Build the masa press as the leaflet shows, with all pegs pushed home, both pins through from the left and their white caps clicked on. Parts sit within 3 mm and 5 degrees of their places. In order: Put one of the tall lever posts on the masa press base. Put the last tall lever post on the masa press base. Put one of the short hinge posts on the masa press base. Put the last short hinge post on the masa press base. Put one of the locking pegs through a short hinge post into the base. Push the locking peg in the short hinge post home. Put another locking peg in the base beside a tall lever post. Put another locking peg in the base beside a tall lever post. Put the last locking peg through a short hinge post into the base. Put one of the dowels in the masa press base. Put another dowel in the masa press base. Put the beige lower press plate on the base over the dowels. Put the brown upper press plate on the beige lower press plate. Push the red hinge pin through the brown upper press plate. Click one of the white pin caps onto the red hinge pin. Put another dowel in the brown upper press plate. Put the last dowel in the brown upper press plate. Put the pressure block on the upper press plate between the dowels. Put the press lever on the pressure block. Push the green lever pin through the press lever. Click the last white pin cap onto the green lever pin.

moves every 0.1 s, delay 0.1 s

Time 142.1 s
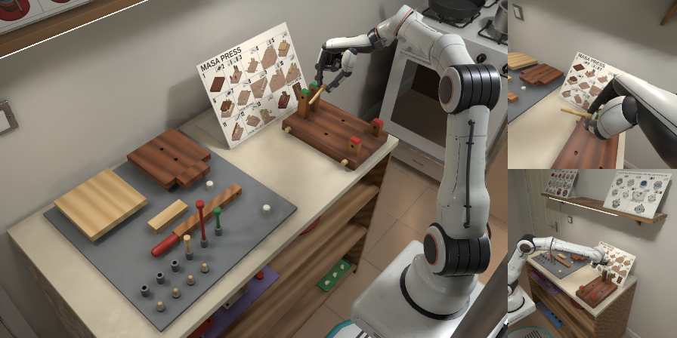C545 R562708560466592479421485559002t521548676i523581678m509564589r485560580l469559573e616644459

R529512535494504507500
R525510528495504506500
R517507520496503504500
R510503512498502503500
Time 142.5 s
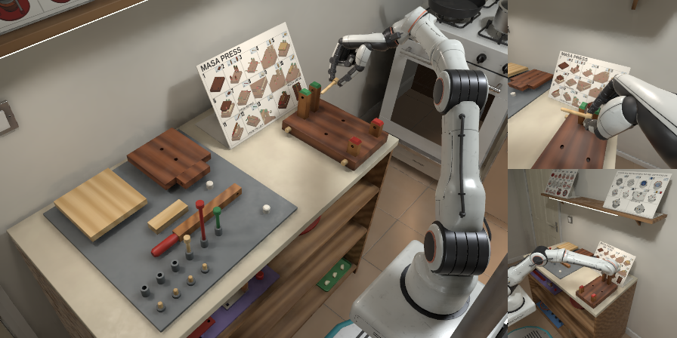C545 R573713574457586472425483564002t521548676i523581678m509564589r485560580l469559573e622658474

hold
hold
hold
hold
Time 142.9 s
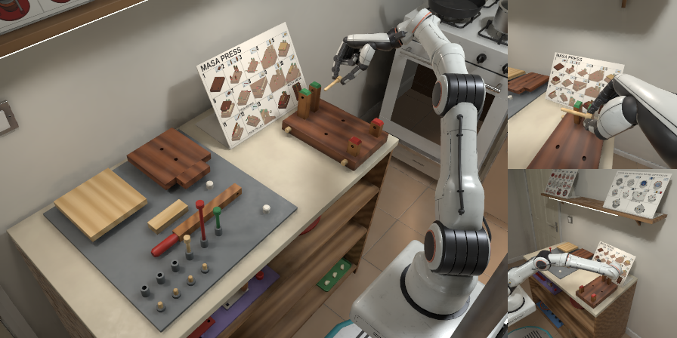C545 R574714576455585471426483565002t521548676i523581678m509564589r485560580l469559573e622659475

Rt504524492r500501499
hold
R499498497
hold
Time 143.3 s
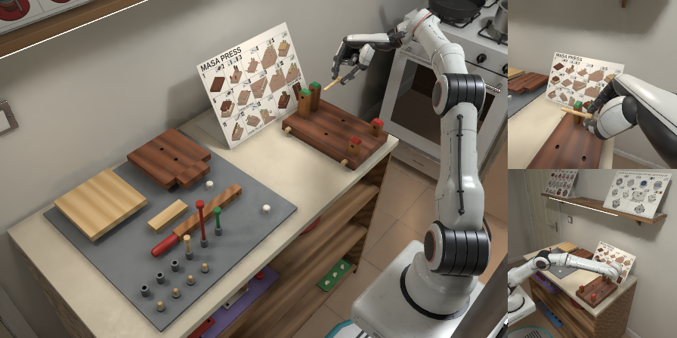C545 R574714576455585471426483565002t522548676i523581678m509564589r486561580l469559573e622659474

hold
hold
B501497500
B503487500
R500499499 B505472500
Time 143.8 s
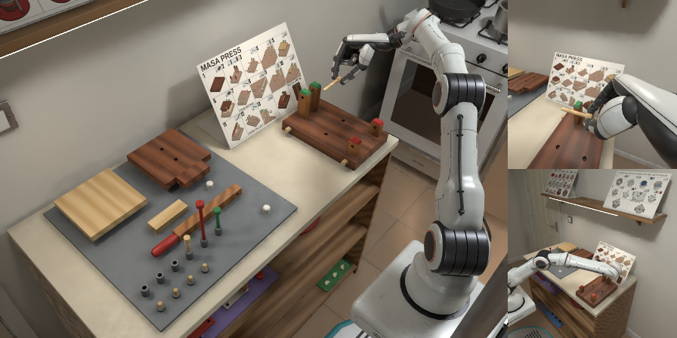C545 R574714577455585472426483565002t522548676i523581678m509564589r486561579l469559573e623659476

B508457500
B510448500
B511446500
B510447500
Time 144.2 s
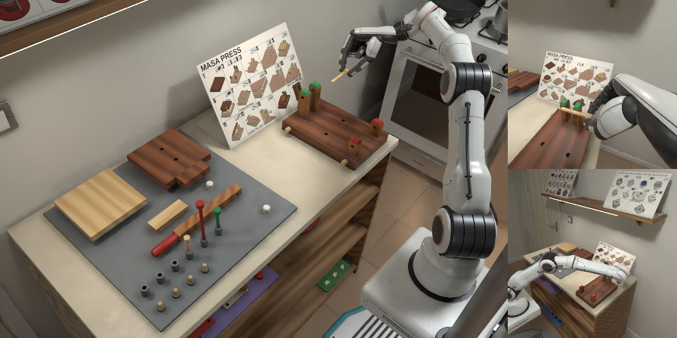C545 R585714593455585472426483565002t522548676i523581678m509564589r486561579l469559573e635658494

B509454500
B507464500
B504479500
hold
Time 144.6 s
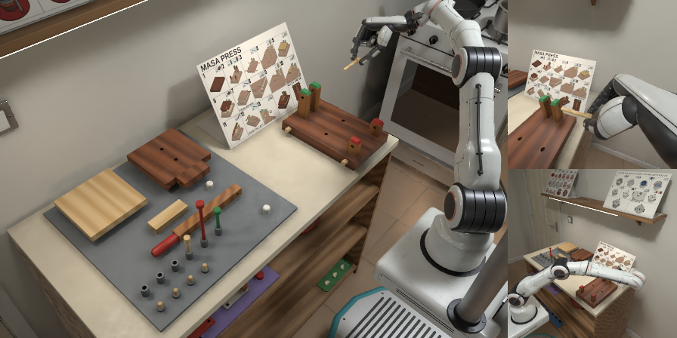C545 R596714609455584471426483565002t522548676i523581678m509564589r486561579l469559573e644658507

hold
hold
hold
hold
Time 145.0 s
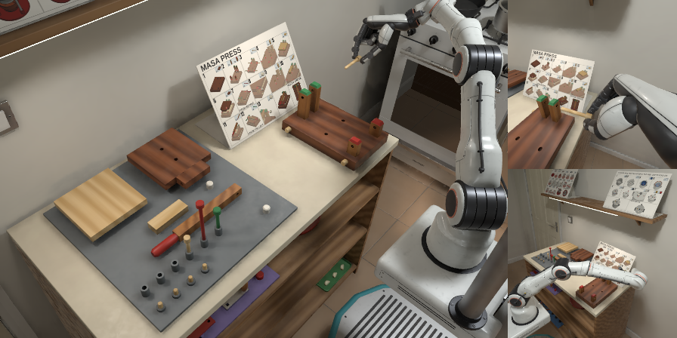C545 R596714608455585472426483565002t522548676i523581678m509564589r486561579l469559573e644659507

hold
hold
R498504501
R496511503
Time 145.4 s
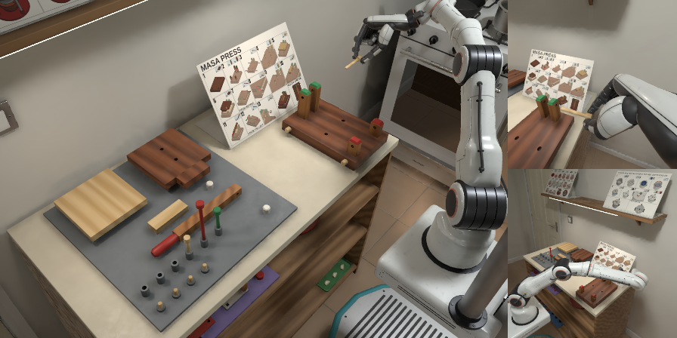C545 R596714609455585472426483565002t522548676i523581678m509564589r486561579l469559573e644659507

R493520506500501500500
R492525508
R490530510
R490533511500501500500
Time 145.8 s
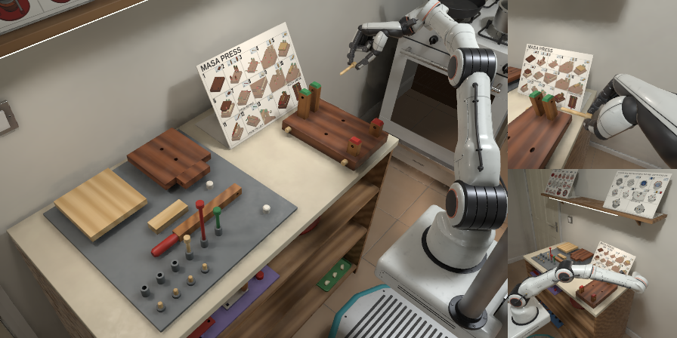C545 R592725613455585471427483566002t522548676i523581678m509564589r486561579l469559573e643665511

R489534510
R488535508501502500500
R489535506
R492536503
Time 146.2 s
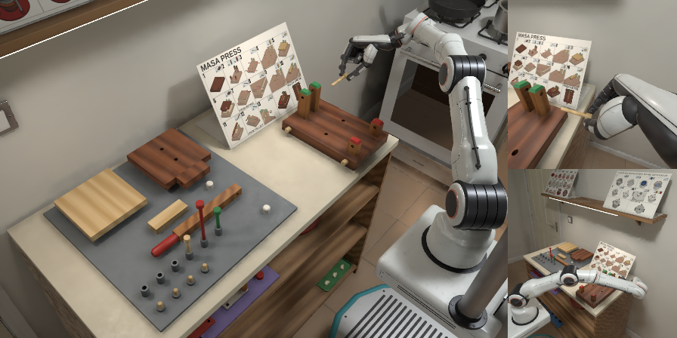C545 R587741617455584472427483567002t522548676i523581678m509564589r486561579l469559573e641673516

R494535502
R495531500
R495524498
R497517496
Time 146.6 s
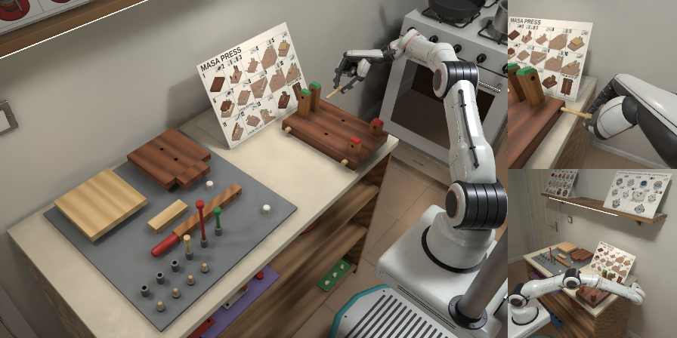C545 R585755618454584472428483567002t522548676i523581678m509564589r486561579l469559573e640679519

R498508496
hold
hold
hold
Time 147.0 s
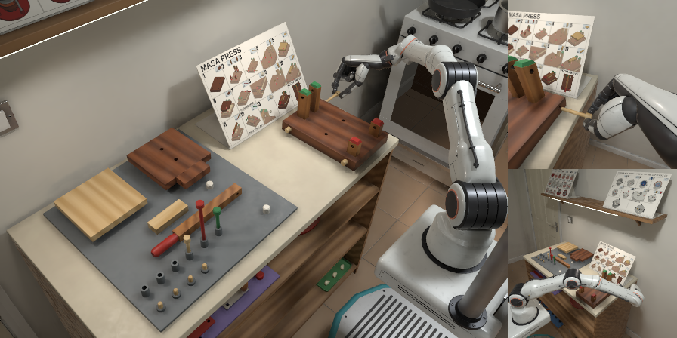C545 R584757617454585473428483567002t522548676i523581678m509564589r486561579l469559573e640678519

R500499498
R499498497
R498498496
R498498495
R497498495
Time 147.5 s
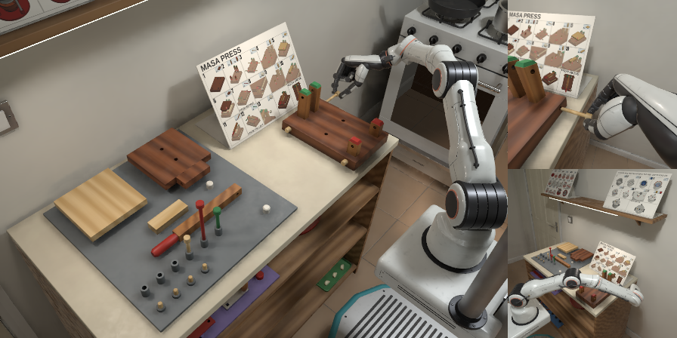C545 R584757616454585472428483567002t522548676i523581678m509564589r486561579l469559573e639677518

R496498495
R495499494
R495499492
R493499490
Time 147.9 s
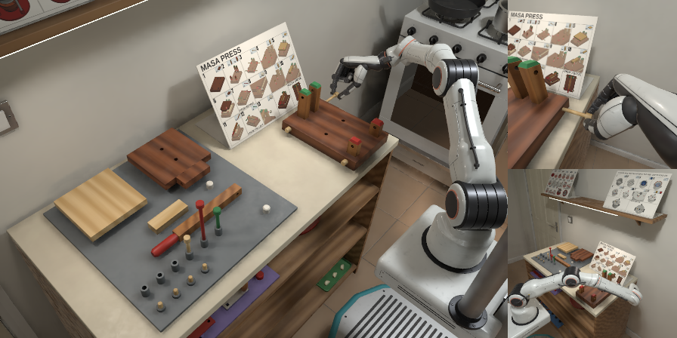C545 R582757614454585473428483567002t522548676i523581678m509564589r486561579l469559573e639674517

R492498489
R490499489
R490498489
R490499489
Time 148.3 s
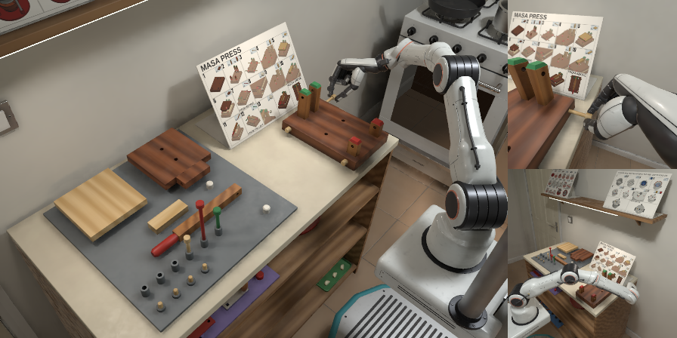C545 R578757610454585473428483567002t522548676i523581678m509564589r486561579l469559573e637670514

R491498490
R493499491
R494499492
R495499494
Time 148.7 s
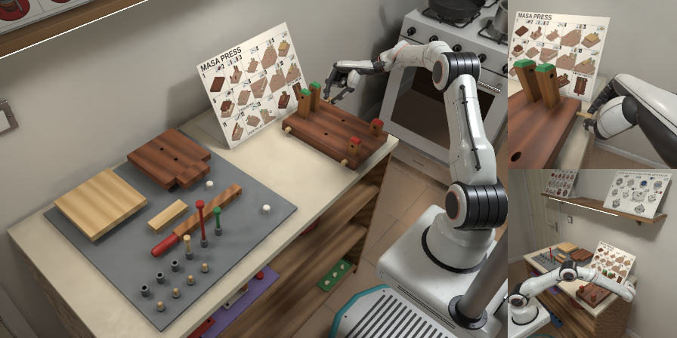C545 R575757606454585473428483567002t522548676i523581678m509564589r486561579l469559573e635667513

R495499495
R496499495
R496499494
R497499494
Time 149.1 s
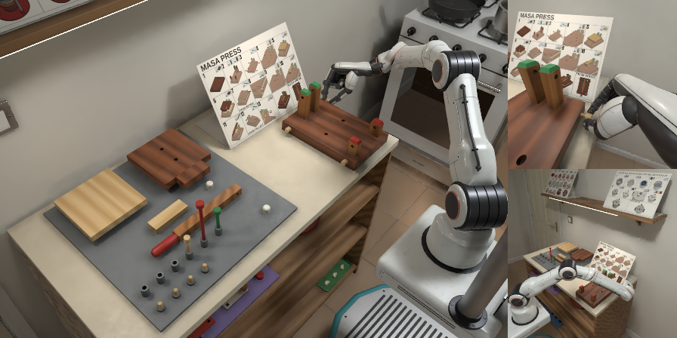C545 R573757605454585473428483567002t522548676i523581678m509564589r486561579l469559573e634665512

R498499495
R499498497
R499498497
hold
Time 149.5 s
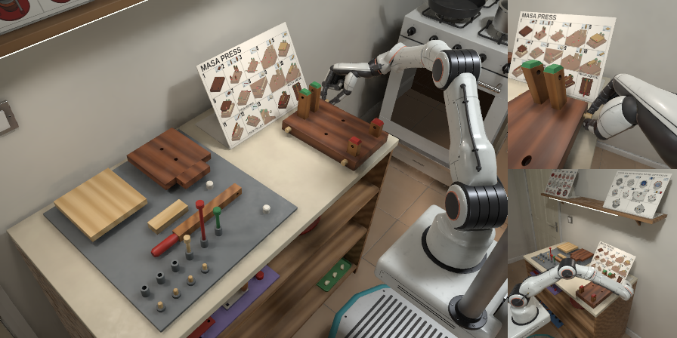C545 R572757603454585473428483567002t522548676i523581678m509564589r486561579l469559573e634664511

hold
hold
R499498498
R498498496500499500500
R498498496
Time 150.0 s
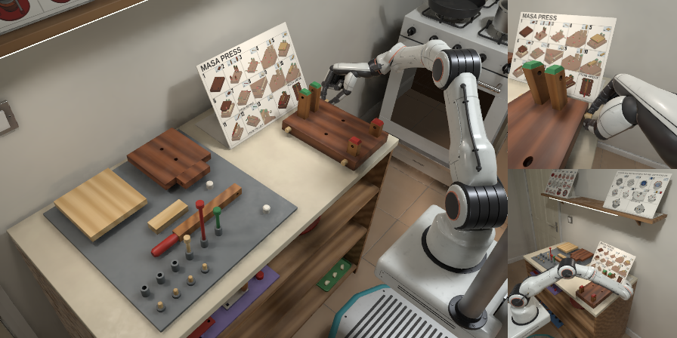C545 R571757603455585472428483567002t522549676i523581678m509564589r486561579l469559573e634664511

R498498496
R498498496
R497499496
hold
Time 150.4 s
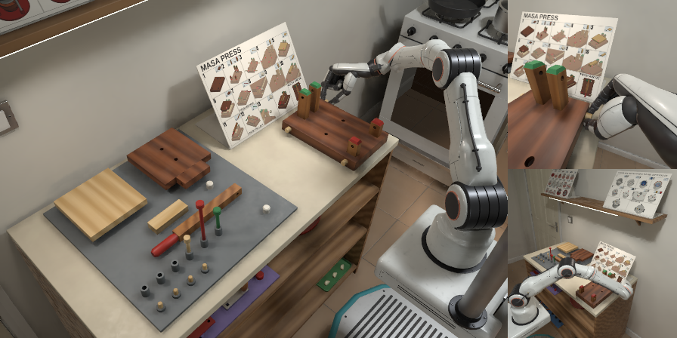C545 R571757602455585473428483567002t522549676i523581678m509564589r486561579l469559573e634664510

hold
R499499497t501512497i502487496
R500499499t500499500i500499500
R502498500i500501500
R503499501t500499500i500501500
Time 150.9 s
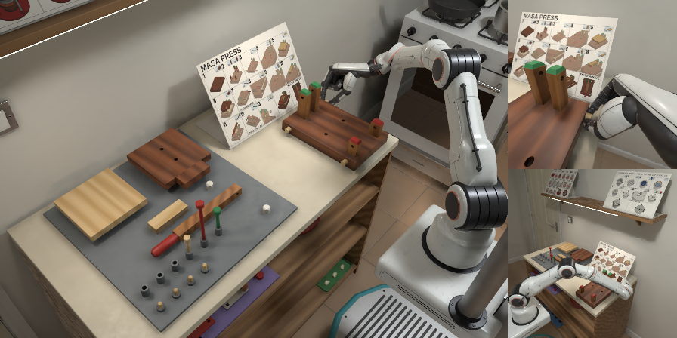C545 R571757602455585472427483567005t521547676i522583679m509564589r486561579l469559573e634664511

Rt500499499i500502499
Rt500498500i499502500
Rt500493500i499509499m500499506r500498505l500499502
Rt500495501i499507500l501497508
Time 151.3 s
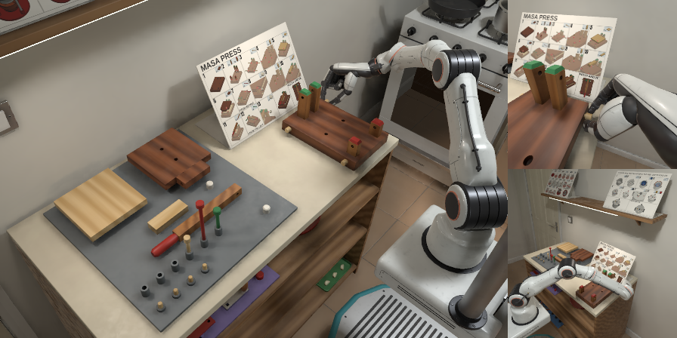C545 R572757603455585472427483566010t521544676i522586678m509563590r486560581l469559573e634665511

Rt500498501m499499511r500496506l500499506
Rt500501500r500498507l500499503
Rm500501506r500499506l500500502
R501499500m500500503r500501505l501500502
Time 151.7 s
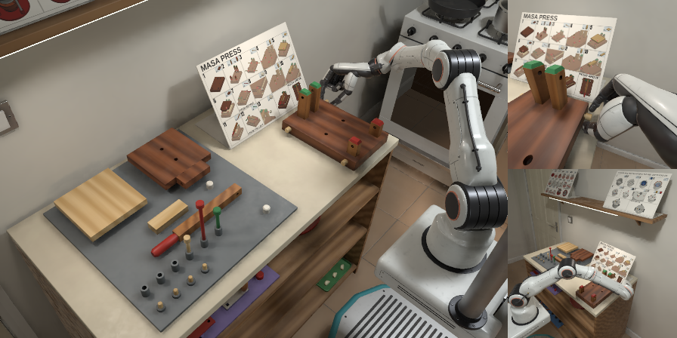C545 R572757603455585472427483567014t521542676i522592678m509562601r486557590l469557579e634665511

R502500501m500500503r500500503l501500502
Rm500500503r500500503l501500502
Rm500500503l500500502
Rl500500502
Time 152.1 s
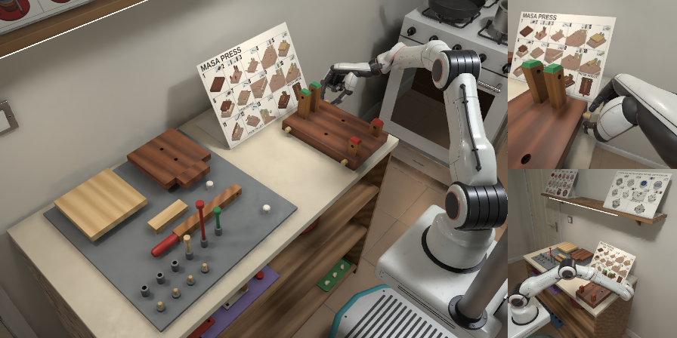C545 R572757603455585472427483567013t521542676i522592678m509562605r486557594l469557583e634665512

Rl500499502
hold
Rl501499501
Rt500502500i500497500
R500499499t500504500i500494500
hold
Rt500504500i501494500
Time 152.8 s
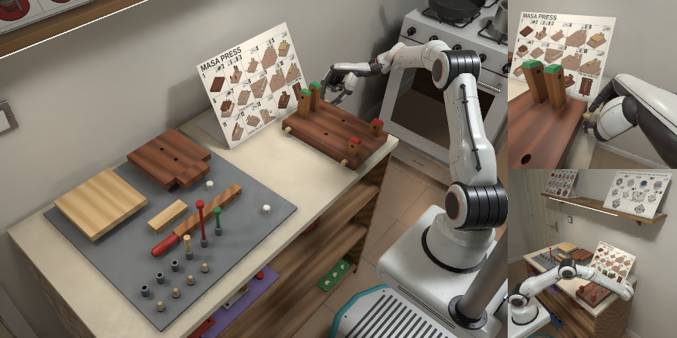C545 R572757604455585472427483567009t522545676i522588678m509562605r486557594l470555584e634665512

Rt500503500i501494500
Rt500503500i501494500
Rt499500500i500498499
Rt500509497i501490496m500500498r500500498l500500498
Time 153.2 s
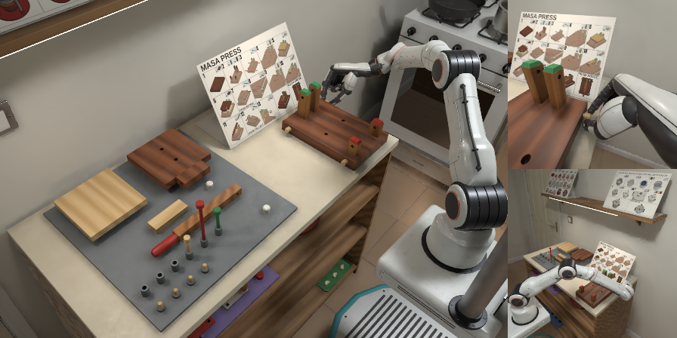C545 R572757604455585472427483567004t522547677i523583679m509562605r486557594l470555584e634665512

Rt502519494i503482493m500499495r500500496l500500496
Rt503525492i504477491r500500496l501501496
Ri504477491m500500495r500500496l501501496
Rm500500495r500500496l501501496
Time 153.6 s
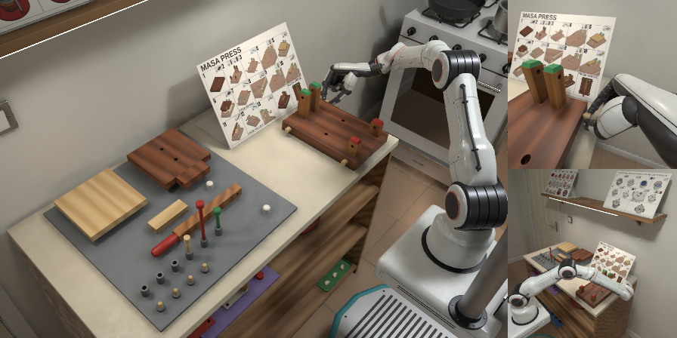C545 R572757604455585472427483567001t522549676i523582678m509561601r486557590l470556580e634665512

R499499498i504476491r500501496
Rm500500496r500501496l500501497
R498499497m500500496r500501496l500501497
R498498497
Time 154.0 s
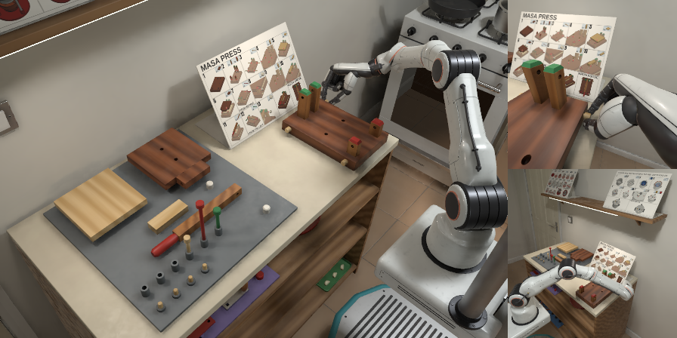C545 R572757603455585472427483567001t522549676i523581678m509562595r486558585l470557576e634665511

R498499497i504477491m500500496r500501496l500501497
R498499497
Rm500501497r499502498l500501498
R498499497
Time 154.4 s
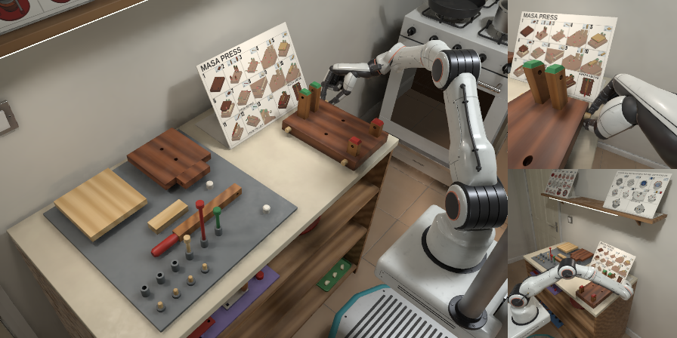C545 R571757603455585472427483567001t521549676i523581678m510562591r486559581l469559573e634664511

Rm500502498r499502499
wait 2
R499499498
R500499498
R500499499
R501499500
R501499500
